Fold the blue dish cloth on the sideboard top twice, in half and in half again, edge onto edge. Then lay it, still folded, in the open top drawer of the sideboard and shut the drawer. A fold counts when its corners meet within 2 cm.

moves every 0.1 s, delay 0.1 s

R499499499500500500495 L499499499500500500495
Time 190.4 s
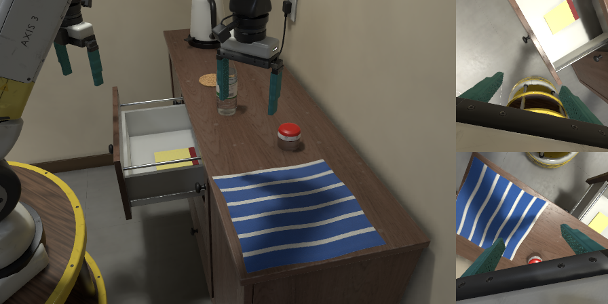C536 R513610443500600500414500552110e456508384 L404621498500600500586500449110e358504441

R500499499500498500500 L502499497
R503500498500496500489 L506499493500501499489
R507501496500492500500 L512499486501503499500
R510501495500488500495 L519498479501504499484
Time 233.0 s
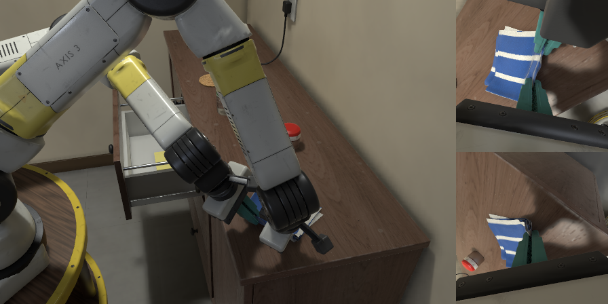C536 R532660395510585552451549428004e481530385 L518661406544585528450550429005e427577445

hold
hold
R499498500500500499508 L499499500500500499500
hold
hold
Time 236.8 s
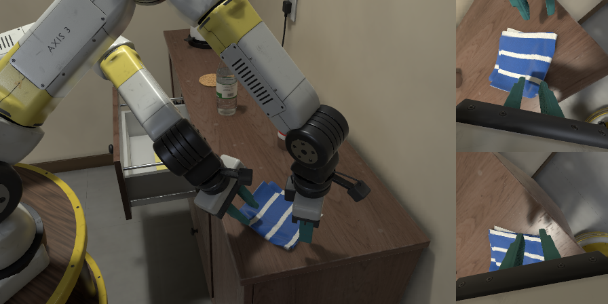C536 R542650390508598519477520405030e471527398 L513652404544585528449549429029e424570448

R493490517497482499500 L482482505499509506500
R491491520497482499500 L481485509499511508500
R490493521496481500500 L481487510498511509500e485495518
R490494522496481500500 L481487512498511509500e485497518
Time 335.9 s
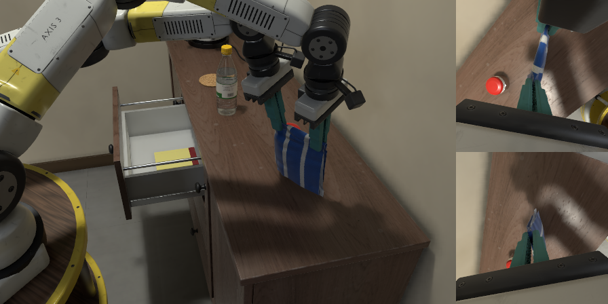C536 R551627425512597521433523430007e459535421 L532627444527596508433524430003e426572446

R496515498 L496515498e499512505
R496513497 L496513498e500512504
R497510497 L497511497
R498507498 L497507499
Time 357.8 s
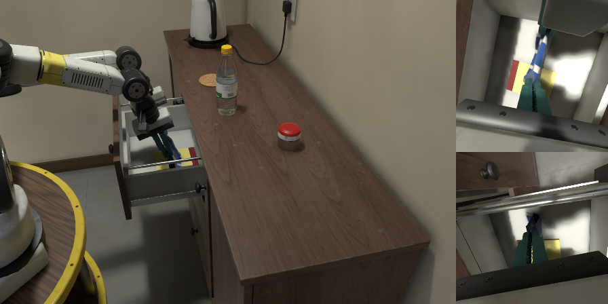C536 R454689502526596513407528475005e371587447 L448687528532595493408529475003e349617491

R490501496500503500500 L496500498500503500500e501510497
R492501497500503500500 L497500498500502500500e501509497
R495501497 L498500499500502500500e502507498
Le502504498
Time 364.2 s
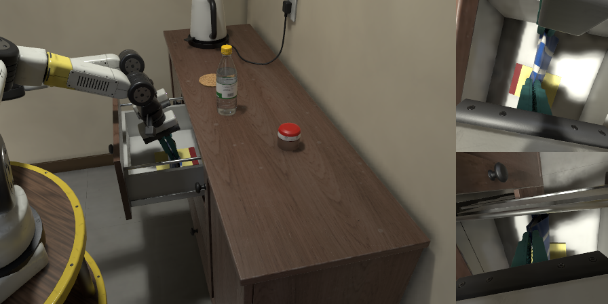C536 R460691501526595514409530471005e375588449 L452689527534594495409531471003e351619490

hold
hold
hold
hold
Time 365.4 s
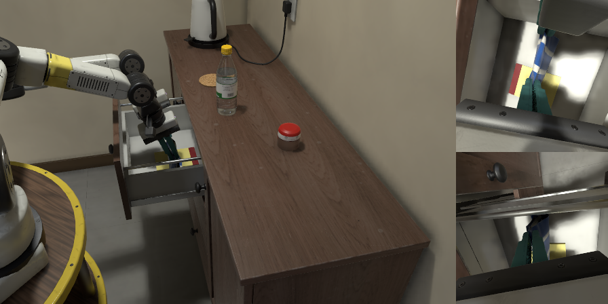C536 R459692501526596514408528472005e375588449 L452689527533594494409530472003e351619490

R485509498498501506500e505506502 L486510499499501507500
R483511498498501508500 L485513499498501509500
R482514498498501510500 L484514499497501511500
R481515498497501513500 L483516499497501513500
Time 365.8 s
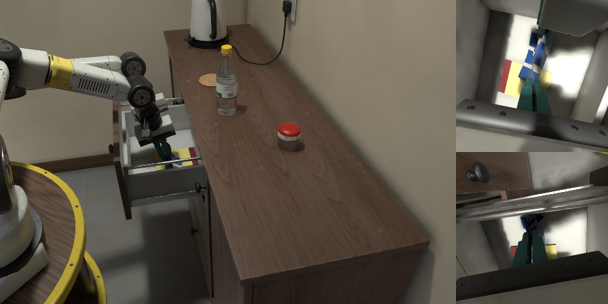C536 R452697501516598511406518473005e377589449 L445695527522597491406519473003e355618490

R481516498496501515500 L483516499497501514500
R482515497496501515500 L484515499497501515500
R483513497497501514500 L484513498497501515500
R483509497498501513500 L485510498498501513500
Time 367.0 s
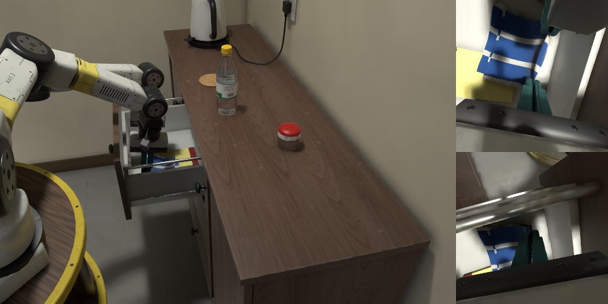C536 R436707500481598503404482478005e391590453 L431705526487598483404483477003e371616487

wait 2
R503496499500500498500 L503496499501500498500e502503498
R507492500501500495500 L507492500501500496500e497502500
R513486501502499492500 L511486501502500493500
R518481502502499490500e487497497 L516479502502500489500
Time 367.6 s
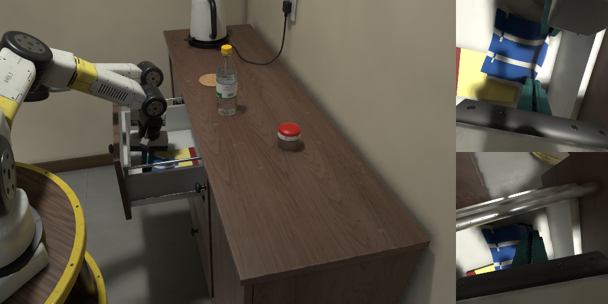C536 R438704500486599504404487477005e387588452 L434703526491598484403488477003e368616488

R521473503502499488500e484495496 L518472503503499487500
R523467503502499487500 L520466503503498487500
R523461503503499488500 L520461502503498488500
R522457502502499490500 L520457502502499490500e492488504
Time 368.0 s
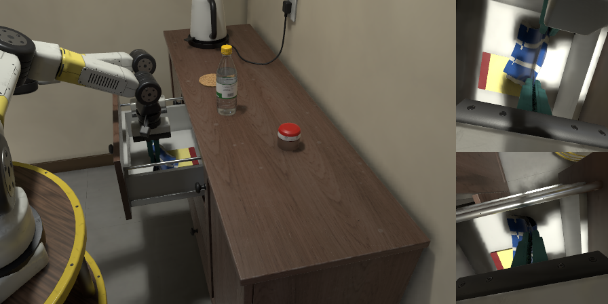C536 R447692502503600507403505475005e380583450 L442690528510599488403506475003e359611491

R521454501502499491500 L519455500501499491500e497487503
R519452499501499493500 L518454499501499493500e500484503
R517451496501499495500 L516452497502500496500e504480502
R515450494 L515451494501500497500e508478502
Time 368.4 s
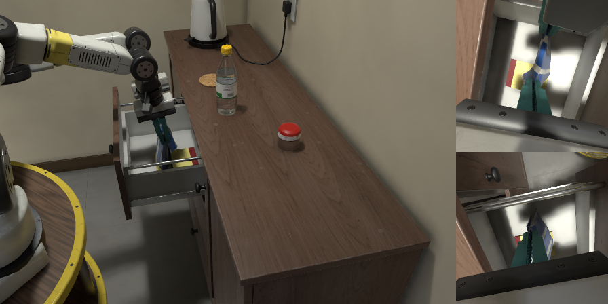C536 R456671502515598510405517474005e377573448 L450671529521597491405518474003e358604493

R513449491 L512451491500500499500e509476501
R510449489 L509451489e510474500
R508450486 L508450486500500501500e511474499
R508452482499500501500 L507452482500499502500e511475498
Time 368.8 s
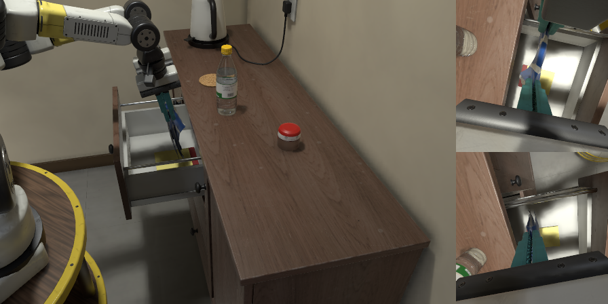C536 R461649499516598511405518474005e377560444 L455649525522597491405520474003e361592493

R510458476499499502500 L509458476e511477498
R512464471499498502500 L510464470499498502500e511480497
R515470464499497502500 L512470463499497502500e511484497
R517475458499497502500 L514474457499497502500e512487496
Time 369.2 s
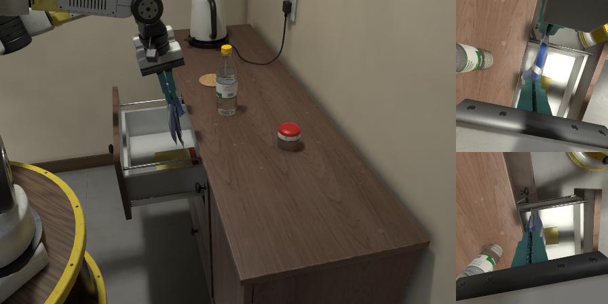C536 R466631488513599510405516471005e380547440 L459631514520598491406517471003e364583492

R518478455499496502500 L515478454499496502500e514488495
R519479454499496502500 L514479454499495502500e516488495
R520480454499496502500 L515480453499496502500e518488493
R520481454499495502500 L515481453499496502500e520488492
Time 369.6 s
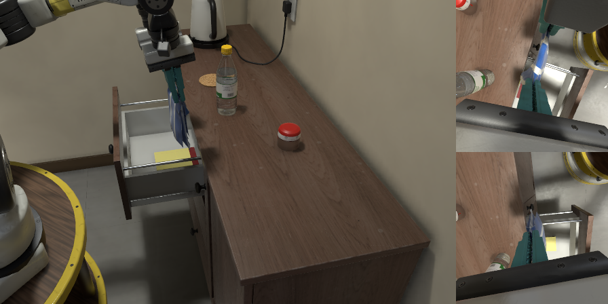C536 R474622468509599510407512466005e386535435 L465621494517598491407513465003e370577490

R521484454498495502500 L516485452500495502500e522489491
R523489455498494501500 L518489452500494501500e524491490
R526494456499493501500 L521493453499493501500e526494489
R528497456499492501500 L522497452499492501500e528496487
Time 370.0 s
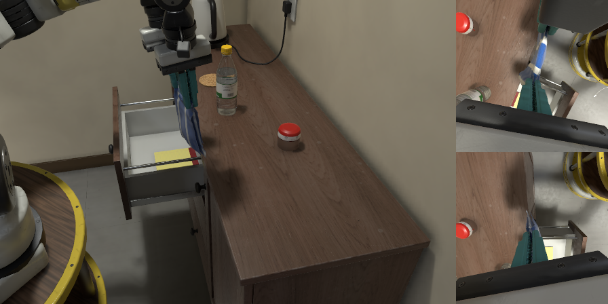C536 R484616449505599509410509457005e397526430 L473616473516598492410511458003e380572486

R529499455499492501500 L522500452499492501500e529496486
R529500456499492500500 L522501452499492501500e529496484
R529500456499492500500 L522500452499492500500e530497482
R529501456499492500500 L522500452500492500500e531497480
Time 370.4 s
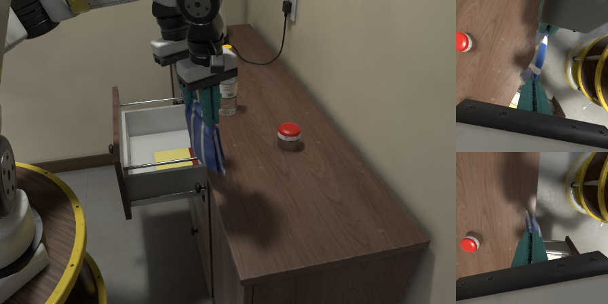C536 R497616429503600509416507447005e413521426 L483616452515599493416509447003e393570478

R529502457500491500500 L522502453500492500500e531498478
R528503459500491500500 L521504455499491500500e530499477
R527506462499492500500 L520507458499492500500e528501477
R525509465499493500500 L520510461500492500500e527503477
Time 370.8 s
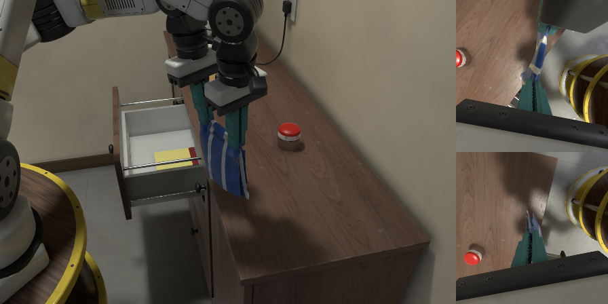C536 R510617411501600509424506436005e430518420 L493617431515599494423508436003e406569468

R523512472500493500500 L518512469500493500500
R521515481500494500500 L516514477500495500500
R518516491500496499500 L515516489499496500500
R516516500499498499500 L515516500
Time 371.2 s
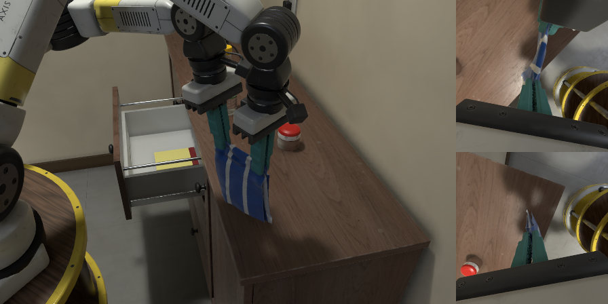C536 R520624400499600508430505429005e444521417 L502623419514599496430507429003e415571460

R515514509499499500500 L514515509
R516513514499500501500 L515514514499499500500e508514494
R515511515499500501500 L514511515499499501500e509513492
R513509514 L512508514
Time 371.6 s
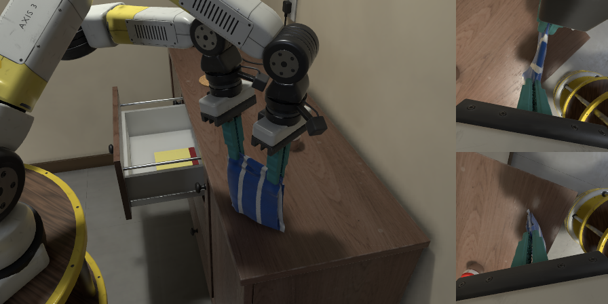C536 R528631404498600507431503428005e451529420 L509630423514599494431505428003e419576457

R508505510500500500500 L509505510500500500500
R505502506 L505503506
L501501503500500500500
L499499501
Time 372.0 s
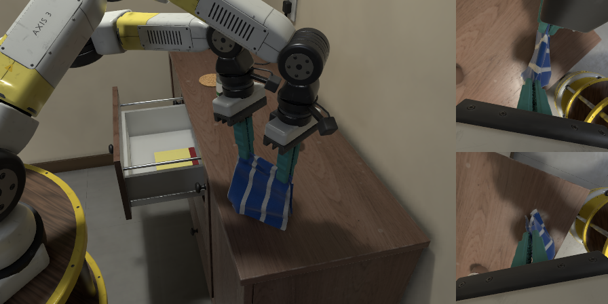C536 R532633408497600506431503428005e454532422 L513633427513599493431504428003e420577455

hold
hold
hold
hold
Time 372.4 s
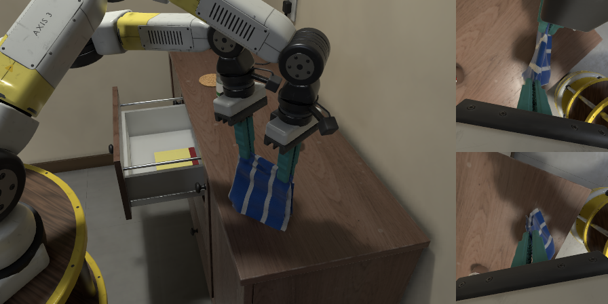C536 R532633408497600507431503428005e454532421 L513633427513599493431504428003e420576455

R498499500 L498499500
hold
L498499501
L498499500
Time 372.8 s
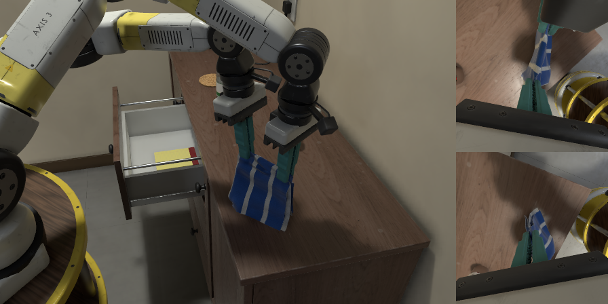C536 R532633409497600507431503428005e453532422 L513633428513599493431504428003e420576455

hold
hold
hold
hold
R501498503 L500498503
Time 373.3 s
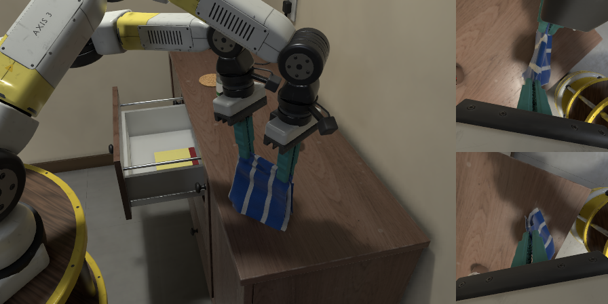C536 R532633409497600507431503428005e453532422 L513633428513599493431504428003e420576456

R504498506499499501500 L503498506
R507498510 L507498511499500501500
R510499514 L510499514
R512501516499500500500 L512501516
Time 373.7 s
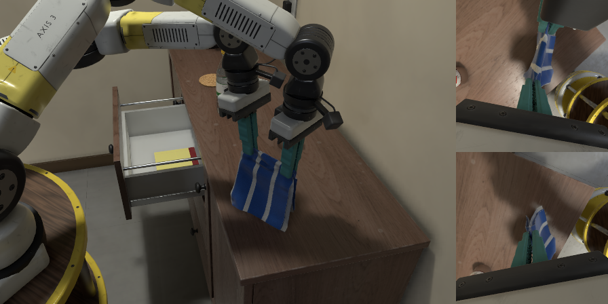C536 R535633413496600505431501428005e456535423 L517633432512599492431502428003e422576452

R512503517499500501500 L512503517500500501500
R511506516 L511506517
R510508515 L510508515
R509507515 L509508514
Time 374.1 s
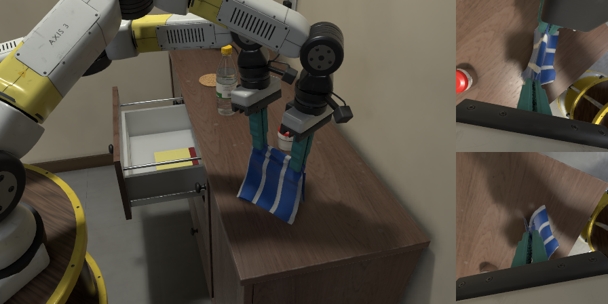C536 R541636421495600504431500428005e460541424 L522635440510599491430501428003e427578445

R509505513 L507506513
R506504509 L505504509
R503502506501500499500 L503502506501499499500
R501500502
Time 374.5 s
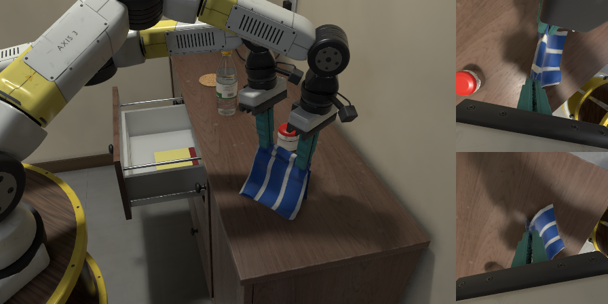C536 R544638425495600505431500428005e462545425 L526638444511599492431502428003e431579439

hold
L498499500
hold
hold
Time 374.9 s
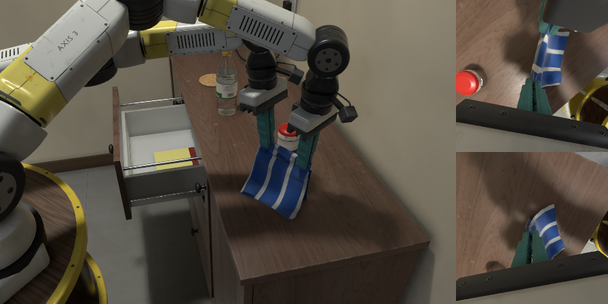C536 R544638425496600505431501428005e462545425 L526638444511599492431502428003e431579439

hold
L497499499
hold
R500499501 L499500501
R502501504501500499500 L501501504501500499500
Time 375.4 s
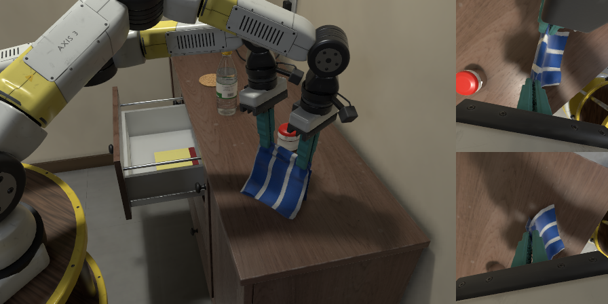C536 R545638425496600505431501428005e463545425 L526638445511599492431502428003e431579438

R506504507503500497500 L504504506503500497500
R509507511504500495500 L508507510504500495500
R511511513505500495500 L510511513505500494500
R512515514505499494500 L511515514506500494500
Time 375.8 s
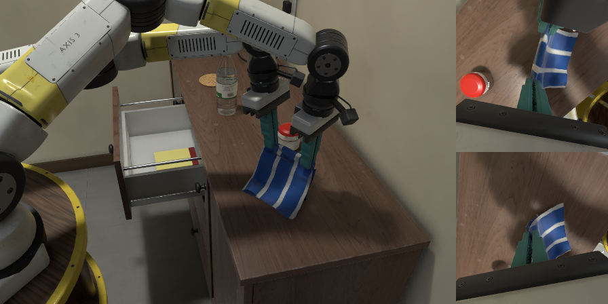C536 R549642430501599511431508428005e464546425 L530642449517598498431510428003e431581439

R512517513505500494500 L511517513506500495500e502515498
R510518511505500494500 L509518511505500495500
R508517508505500495518 L507518509504500495520
R505514506504500496500 L505515507503500496500
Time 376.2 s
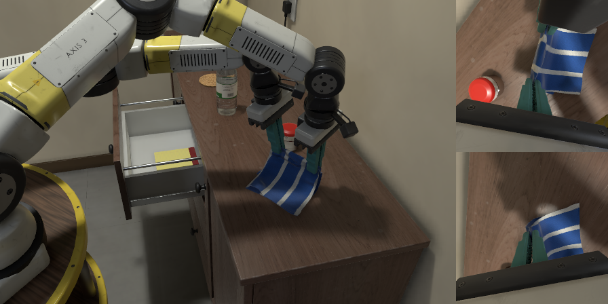C536 R554650435509598518432519429005e466550426 L535650454524597505432521430003e431586440

R504510504502500497531 L503510504502500497533
R502505503502500498500 L501504502502500498500
R500500502501500499509 L499500501501500499540
R499496499 L498496499501500499527
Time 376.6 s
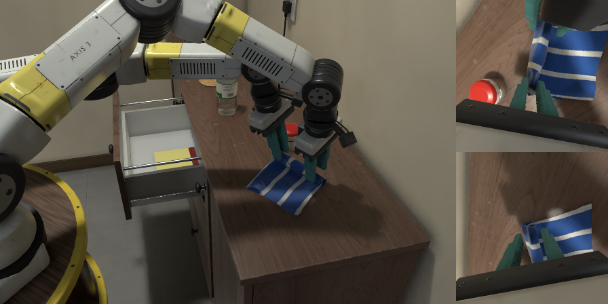C536 R555653437511597521433523430044e467551426 L537653456527596507433524430039e430588441

R497492498500500500504 L497492498500500500510
R496487497e497498501 L495487497
R493482494499500501500 L493482493499500501500
R490478490498500502500 L489478490498500502500
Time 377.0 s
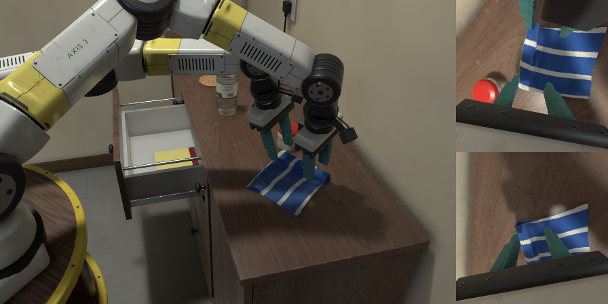C536 R554648435511597520432522430048e465548426 L535648454526596507433523430049e429585443

R486477483496500503500 L485478483496500503500
R480481477495500505500 L480481477495500505500
R476490473494500507500 L476490472494500507500e496498507
R475500470493500507500 L474500470493500507500e495505509
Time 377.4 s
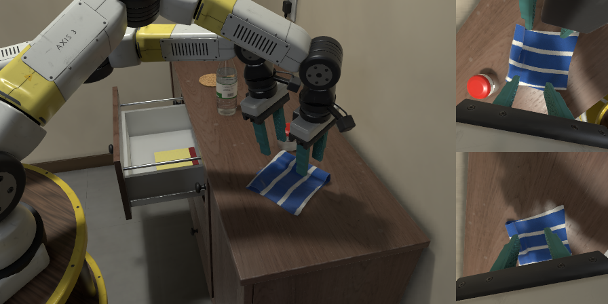C536 R546641426504599513431512429048e461542425 L528641445520598500431514429049e426580447

R476509473493500507500 L475509472493500507500e495508509
R479513477495500506500 L478513477494500506500e496510507
R485512482496500504500 L484513482496500504500
R490509488497500502500 L489510489
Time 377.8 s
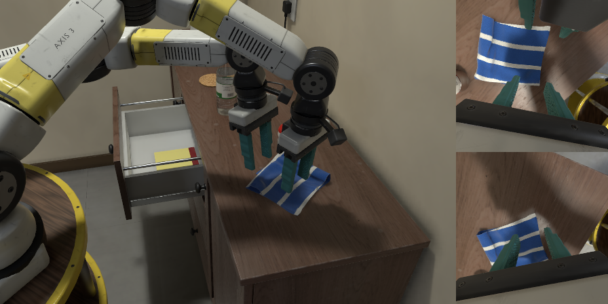C536 R538646416495600505431501428048e461543426 L519646435511599492431502428049e424584451

R494505494 L494505494498500501500
L497502497
L498500499
R499499500
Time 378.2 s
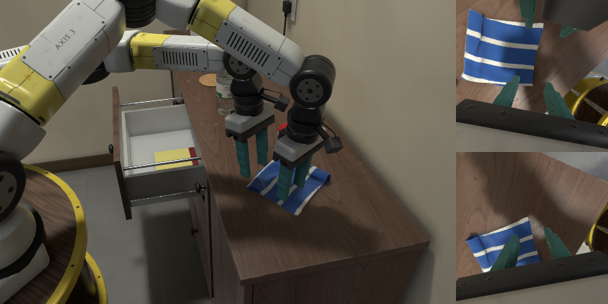C536 R537648414495600504431499428048e461544426 L518648433510599490431500428049e424585452

hold
R499501500500499500497 L499501500500499500496
R500505501500498500500 L499504500501498500500
R501510503500496500500 L498510500501496500495
R502516504500494500500 L498516500500495500500
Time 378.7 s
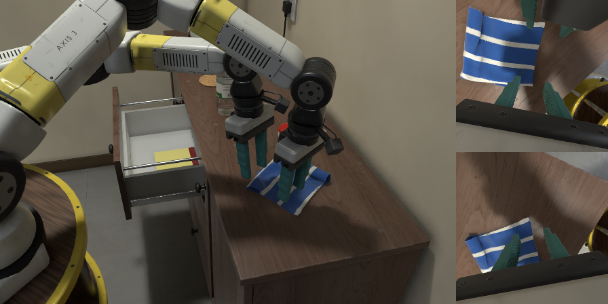C536 R537650415494600504433499426045e462545426 L518650433510599492433501426044e424586452

R502519503500494500500 L498520500500495500500
R502519502500496500500 L498520500500495500500
R501516502500497500500 L498517500e500514500
R499513501 L498512500500499500500
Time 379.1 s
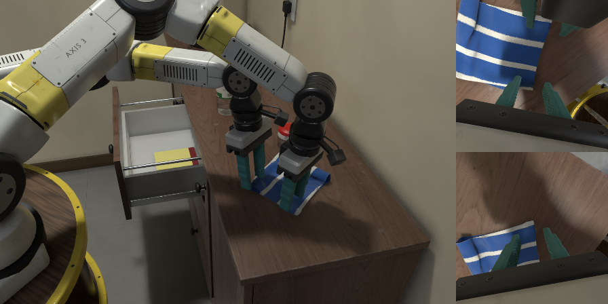C536 R539659416493600503439498421045e465551427 L518659434511599492438500421044e423590453

R499509500 L499509499
R499505499 L499505499
R499502500 L499502499
L499500500
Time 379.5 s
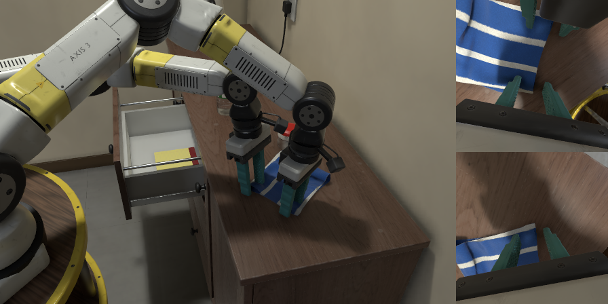C536 R539662416494600503439499421045e466553427 L518662433511599492438500421044e423592453

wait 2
L498499499
R499500499 L498501499
L499502500
R498500500 L499503500
